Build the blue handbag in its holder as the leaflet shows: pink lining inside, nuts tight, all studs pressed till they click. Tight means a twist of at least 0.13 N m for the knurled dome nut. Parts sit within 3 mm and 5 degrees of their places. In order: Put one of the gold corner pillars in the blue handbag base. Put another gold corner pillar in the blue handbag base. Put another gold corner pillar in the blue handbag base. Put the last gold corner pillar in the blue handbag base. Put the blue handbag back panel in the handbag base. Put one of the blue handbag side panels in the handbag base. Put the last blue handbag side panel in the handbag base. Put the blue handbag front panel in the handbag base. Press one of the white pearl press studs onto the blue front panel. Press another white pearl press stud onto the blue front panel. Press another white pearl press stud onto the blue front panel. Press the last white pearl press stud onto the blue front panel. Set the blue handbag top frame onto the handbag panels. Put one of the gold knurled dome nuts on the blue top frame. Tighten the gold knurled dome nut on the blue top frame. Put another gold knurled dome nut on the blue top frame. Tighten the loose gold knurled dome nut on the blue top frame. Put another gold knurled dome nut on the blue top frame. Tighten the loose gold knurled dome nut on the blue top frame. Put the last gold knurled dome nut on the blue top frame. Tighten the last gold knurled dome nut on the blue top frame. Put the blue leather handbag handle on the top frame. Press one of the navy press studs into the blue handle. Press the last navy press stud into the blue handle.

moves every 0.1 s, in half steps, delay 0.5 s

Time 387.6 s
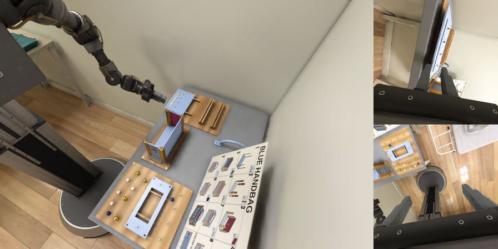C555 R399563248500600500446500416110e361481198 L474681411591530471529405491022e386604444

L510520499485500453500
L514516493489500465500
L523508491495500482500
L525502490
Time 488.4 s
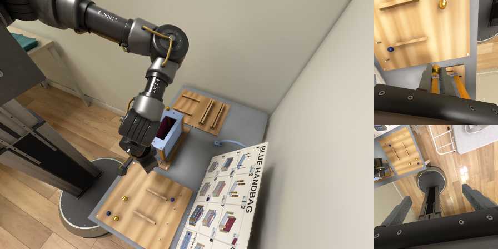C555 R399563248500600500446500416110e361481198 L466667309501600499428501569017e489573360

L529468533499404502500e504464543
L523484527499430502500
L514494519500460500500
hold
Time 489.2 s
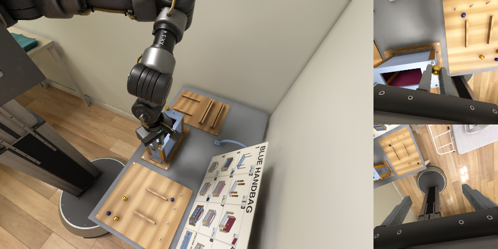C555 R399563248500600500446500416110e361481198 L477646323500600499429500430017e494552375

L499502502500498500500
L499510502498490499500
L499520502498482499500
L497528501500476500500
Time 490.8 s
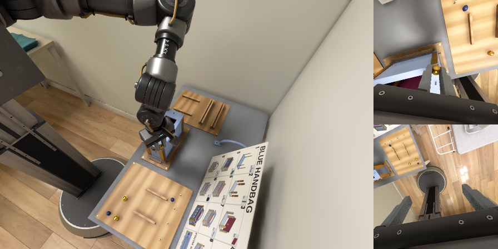C555 R399563248500600500446500416110e361481198 L478654324500600500413500451017e493556375

L502504501501628498500e501486487
L503504499501628498500
L503504499501630498500
L501504498500630500500e501482487
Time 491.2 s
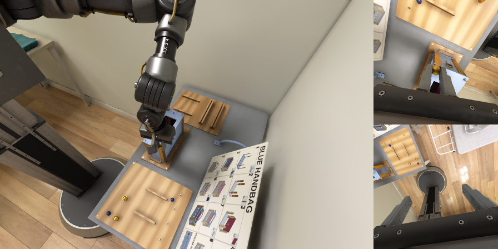C555 R399563248500600500446500416110e361481198 L478654324500600499407500537017e494553374

L501504498500630500500
L501504498500630500500e499502497
L500504500501630498500
L498504499500630500500
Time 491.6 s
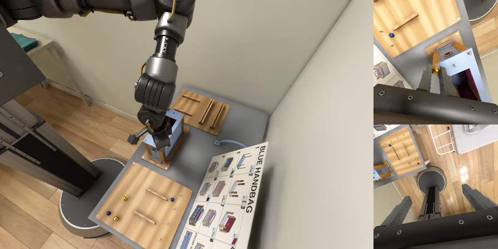C555 R399563248500600500446500416110e361481198 L478654324500600500470500595017e494550372

L498504499500630500500e500498496
L498502499500628500500e501504503
L498502499498630499500
L498504499500630500500e501504503
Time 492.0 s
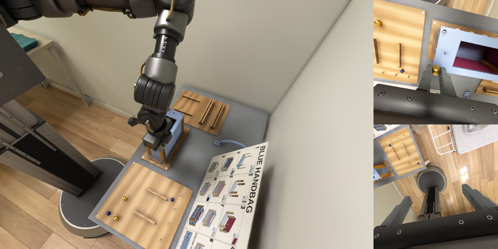C555 R399563248500600500446500416110e361481198 L478654323500600500556500583017e494548370

L498502499500630500500e498508499
L497502501500630500500
L497502501500628500500
L497502501500628500500
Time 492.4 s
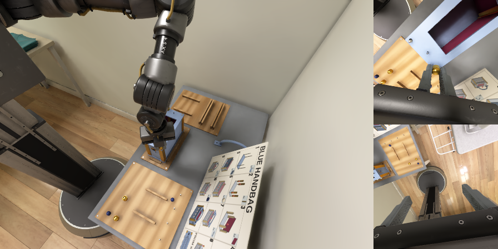C555 R399563248500600500446500416110e361481198 L478654323500600500600500509017e494548369

L499502502500614500514
L500502500500532500508e500494496
L502502501500440500500
L503500499500384500500
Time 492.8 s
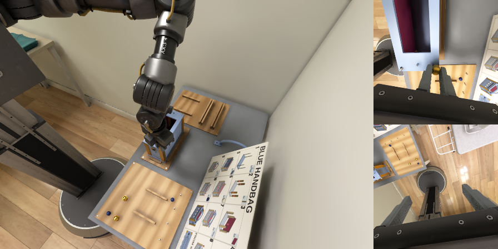C555 R399563248500600500446500416110e361481198 L478654323500600500561500421017e494548369

L502498501499372502500
L500500500499372502500e500512512
L499500502500372500500
L500500500500374500500
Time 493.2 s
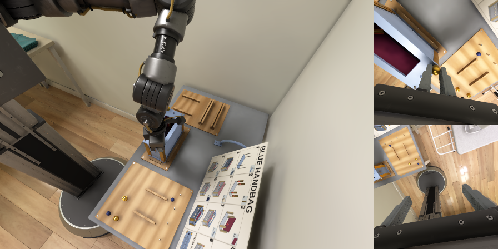C555 R399563248500600500446500416110e361481198 L478655324500600500518500402026e494547369

L500500500500374500500
L500500500500372500500
L500500500500372500500e500508504
L500500500500372500500
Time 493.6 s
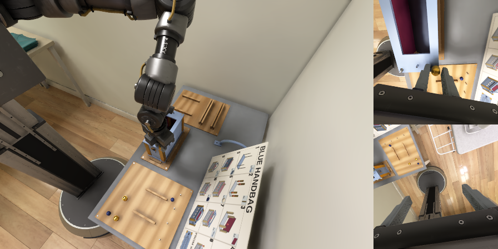C555 R399563248500600500446500416110e361481198 L478655324500600500588500452025e494550371

L500498500500372500500
L500500500500372500500
L500500500500372500500
L500500500500374500500e498512503
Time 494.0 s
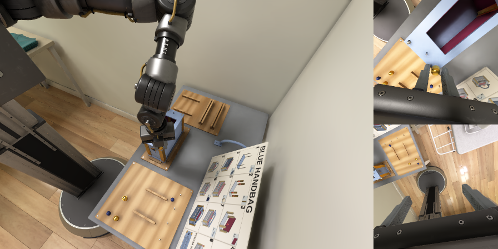C555 R399563248500600500446500416110e361481198 L478654324500600500593500538025e494553373

L500500500500372500500
L500500500500374500500
L500500500499372502500
L500500500499372502500e498510503
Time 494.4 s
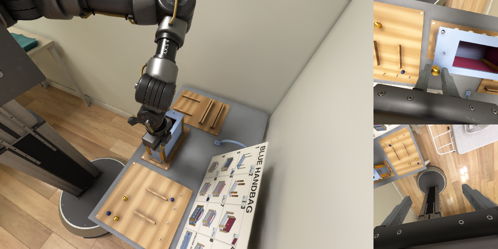C555 R399563248500600500446500416110e361481198 L478654324500600500539500592025e493555375

L500500500500374500500
L498500499500374500500
L498500499500374500500e499506502
L499500502499372502500e500492496
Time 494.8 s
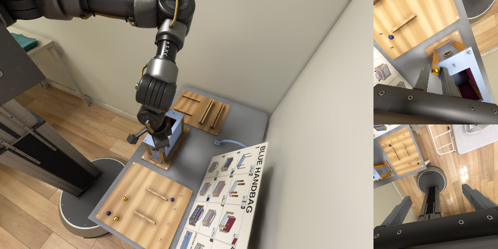C555 R399563248500600500446500416110e361481198 L478654324500600500444500583025e493559376

L500500500499372502500
L500500500499372502500
L500500500500380500500e499508502
L500500500500422500500
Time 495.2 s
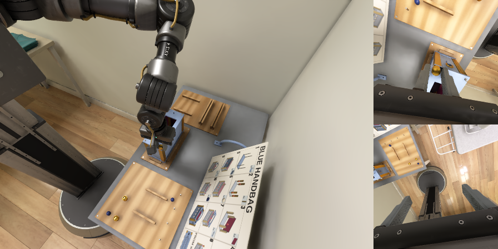C555 R399563248500600500446500416110e361481198 L478654324500600500402500520025e492561377

L500500500500468500500
hold
hold
L500500500500550500489
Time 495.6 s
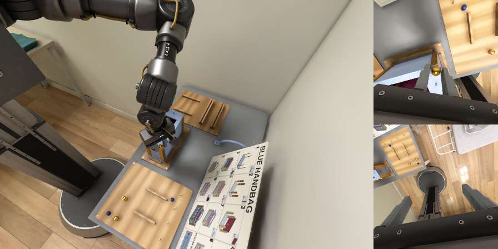C555 R399563248500600500446500416110e361481198 L478655324500600500423500436025e492561377

L500500500500600500500
L500500500500626500500e503484492
L500498500501626498500
L499500502501628498500
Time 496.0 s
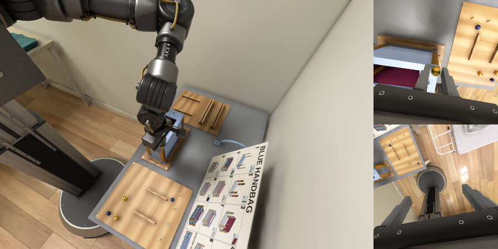C555 R399563248500600500446500416110e361481198 L478655324500600500450500413025e492561377

L499500502501628498500
L499500502500628500496e502488494
L500500500500628500500
L500500500501628498500
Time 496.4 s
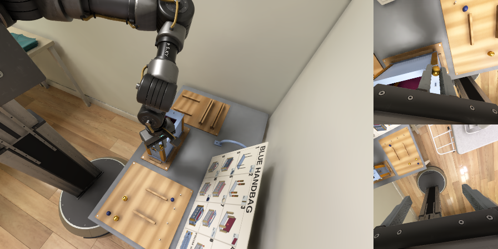C555 R399563248500600500446500416110e361481198 L478655324500600499413500451017e492560377

L500500500501628498500e504480491
L500500500500628500500
L500498500500630500500
L500498500501628498500
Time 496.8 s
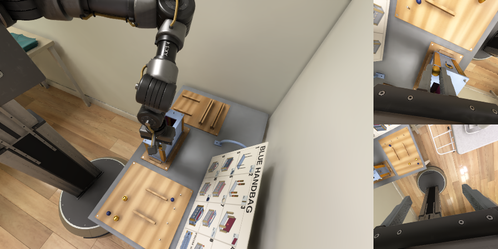C555 R399563248500600500446500416110e361481198 L478655324500600500407500537017e493558376

L500500500501626498500e502486489
L500498500500628500500
L500498500500630500500
L500500500500628500500e502480489
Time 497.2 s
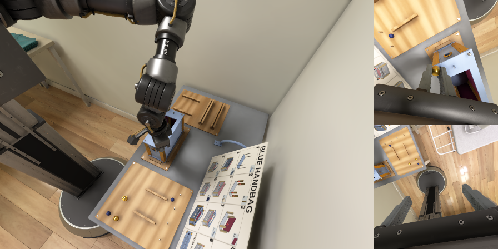C555 R399563248500600500446500416110e361481198 L478655324500600500482500598017e493554374

L500500500500628500500
L500498500500626500500
L498498499500626500500
L498498499500628500500e501500503
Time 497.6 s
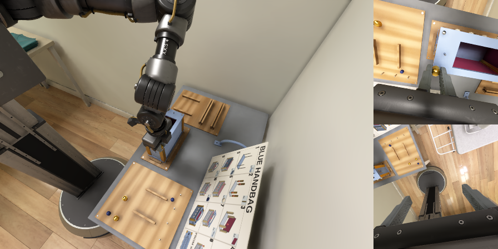C555 R399563248500600500446500416110e361481198 L478655324500600500565500576017e494552372

L498498499498628499500
L500500500498628499500
L500500500500628500500
L500500500501628498500
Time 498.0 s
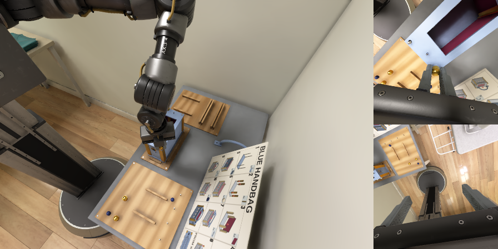C555 R399563248500600500446500416110e361481198 L478655324500600500600500497017e494548370

L500500500501612498515e501482487
L500498500500530500508
L500498500502438501500
L500498500500386500500
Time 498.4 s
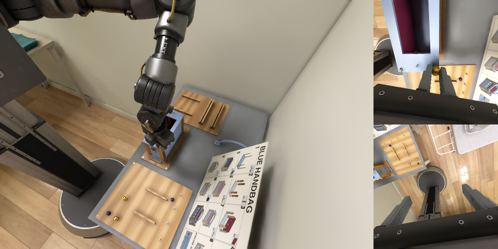C555 R400563248500600500446500416110e361481198 L478655324500600499569500428017e494548370

L499500502500372500500
L499500502500370500500e500514512
L500500500499372502500
L500500500500372500500
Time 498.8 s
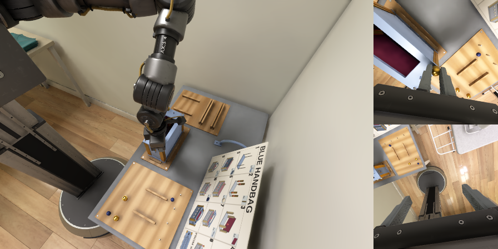C555 R399563248500600500446500416110e361481198 L478655324500600500512500401017e494546368

L500502500500374500500e499516509
L500500500500372500500
L500500500500372500500
L499500502500372500500e498514506
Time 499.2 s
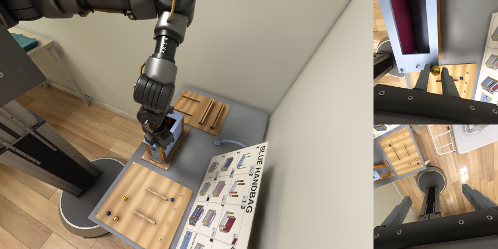C555 R399563248500600500446500416110e361481198 L478654324500600500581500442025e494549371

L500500500500372500500
L500500500500372500500
L498500499500372500500e500508504
L500500500500372500500
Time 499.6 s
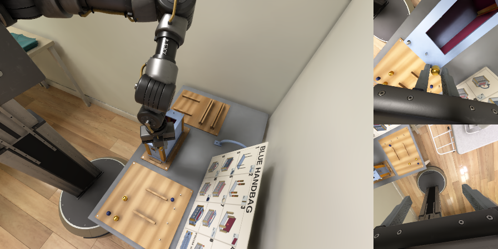C555 R399563248500600500446500416110e362481198 L478655324500600500593500537025e494553373

L500500500500372500500
L500500500500372500500
L500500500500372500500
L500498500500372500500e498510506
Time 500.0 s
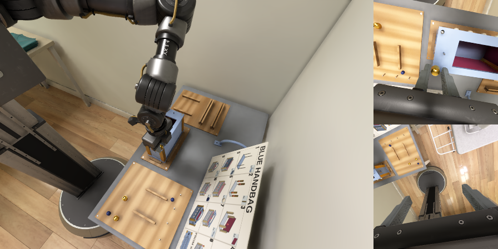C555 R399563248500600500446500416110e361481198 L478655324500600500529500596025e493556375

L500500500499374502500
L498500499499372502500
L500500500500372500500e498510503
L500500500500372500500e502492494
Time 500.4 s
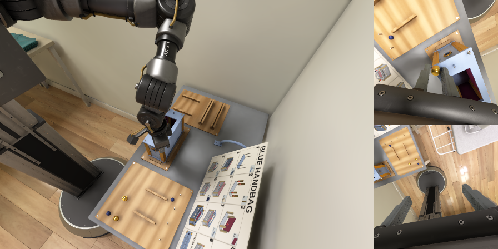C555 R399563248500600500446500416110e361481198 L478655324500600500444500583025e493559376

L501500498500372500500
L498500499499372502500e500500500
L497500501499380502500
L499500502500422500500
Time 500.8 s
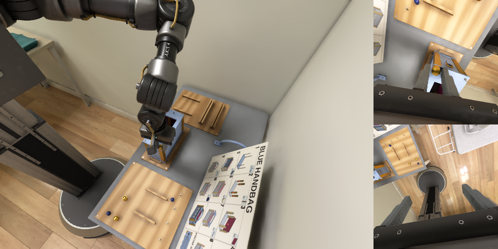C555 R399563248500600500446500416110e361481198 L478655324500600500400500508025e492561377

L501500503500468500500
hold
hold
hold
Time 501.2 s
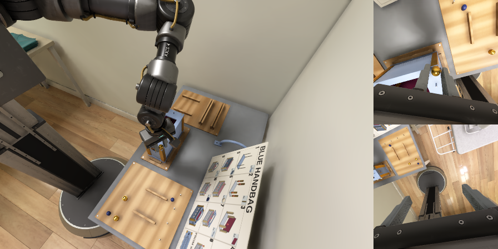C555 R399563248500600500446500416110e361481198 L478655323500600500423500436025e492561377

L498500499500550500489
L500500500500600500500e503486492
L500498500500626500500
L500498500501628498500
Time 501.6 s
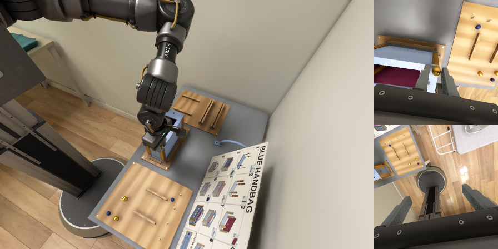C555 R399563248500600500446500416110e361481198 L478655324500600500450500413025e492561377

L500500500501628498500
L500500500501628498500e502486489
L500500500500626500500
L500500500500628500496
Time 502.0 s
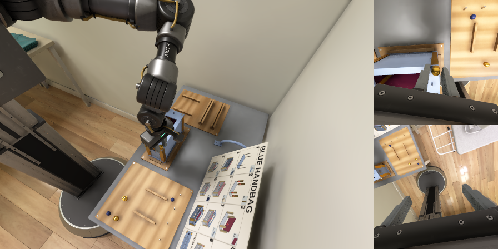C555 R399563248500600500446500416110e361481198 L478655324500600500418500442025e493559377

L500500500501626498500e503486492
L500500500501628498500
L500500500500628500500e502484489
L500500500500628500500
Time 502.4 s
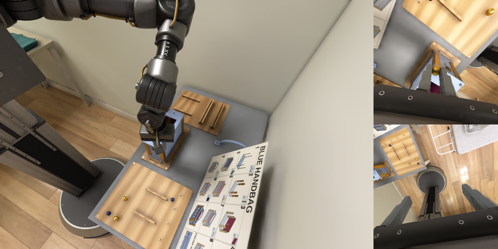C555 R399563248500600500446500416110e361481198 L478655324500600500401500517017e493558376

L500500500500628500500
L500500500500628500500e502482489
L500500500498628499500
L500500500498626499500
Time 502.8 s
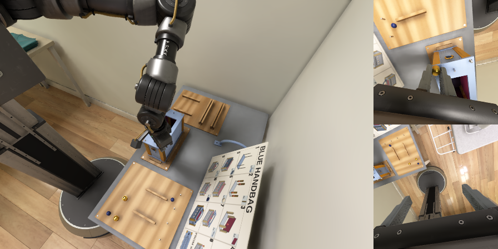C555 R399563248500600500446500416110e361481198 L478655324500600500461500592017e493554374

L500500500500628500500
L500500500501628498500e501482487
L500500500501628498500
L500500500500626500500e499498497
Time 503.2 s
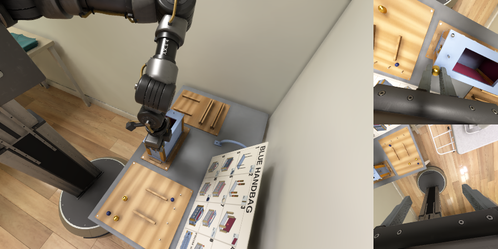C555 R399563248500600500446500416110e361481198 L478655324500600500537500593017e494552372

L500500500500626500500
L500500500500628500500
L500500500500628500500e499500497
L500500500500628500500e499506502
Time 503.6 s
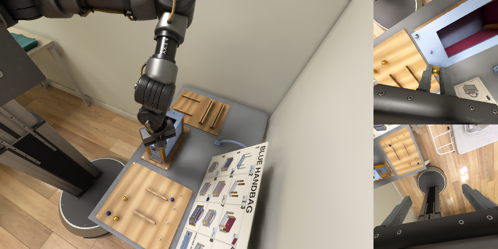C555 R399563248500600500446500416110e361481198 L478655324500600500596500529017e494549371

L500500500500628500500
L500500500500612500515
L500500500500530500508
L500500500500438500500
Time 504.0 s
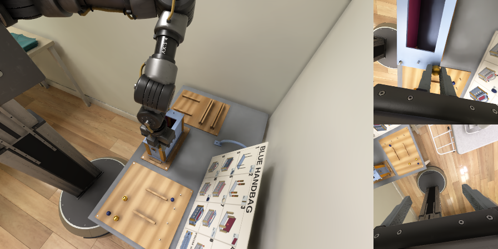C555 R399563248500600500446500416110e361481198 L478655324500600500583500444017e494548370

L500500500500384500500
L500500500500372500500
L500500500500372500500e499514509
L499500502500372500500
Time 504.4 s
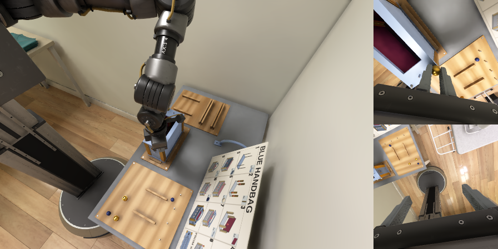C555 R399563248500600500446500416110e361481198 L478655324500600500513500401017e494548370

L500498500500372500500
L500500500500372500500e498514506
L500500500500372500500
L500500500500372500500
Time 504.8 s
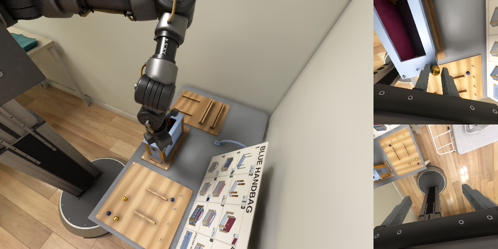C555 R399563248500600500446500416110e361481198 L478655323500600500566500425025e494551371

L500500500500372500500e498512506
L500500500500372500500
L500500500500374500500
L500500500500372500500
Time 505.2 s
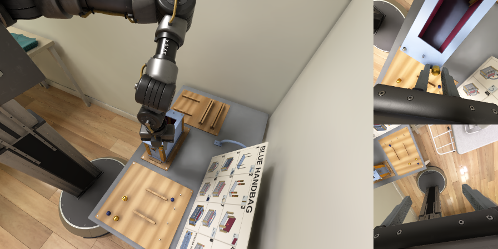C555 R399563248500600500446500416110e361481198 L478655324500600500600500505025e493554373

L500500500500372500500e498512506
L500500500500372500500
L500500500500372500500
L500500500500374500500e499506502
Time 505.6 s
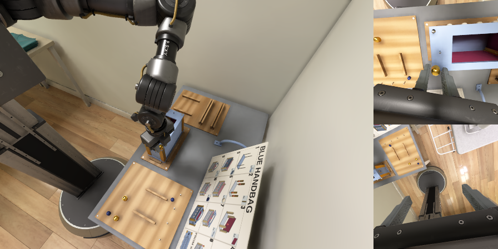C555 R399563248500600500446500416110e361481198 L478655324500600500549500587025e493557375

L498500499500374500500
L498500499499372502500
L500500500499372502500e500498500
L500500500500372500500
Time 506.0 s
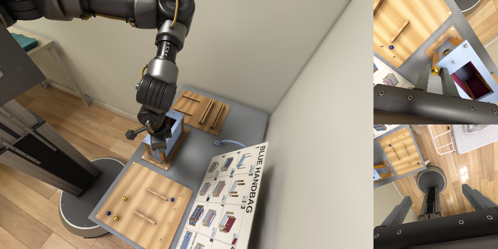C555 R399563248500600500446500416110e361481198 L478655324500600500463500593025e493560376

L500498500500372500500e501496498
L497500501499372502500
L500498500499372502500
L499500502500382500500
